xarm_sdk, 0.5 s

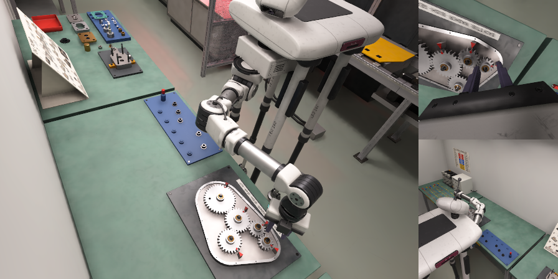R 505 544 91, -1 0 -100, -55 84 1, 36. Base. Camera 945 681 832, -44 -53 -72, -84 53 13
arm.set_servo_cartesian([504.6, 544.0, 91.0, 179.6, -0.3, -146.7])
arm.set_gripper_position(279)
base.move(0.0, 0.0, 0.0)

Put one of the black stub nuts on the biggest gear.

arm.set_servo_cartesian([502.4, 544.0, 92.6, 179.9, -0.1, -146.6])
base.move(-77.7, 0.9, 0.0)
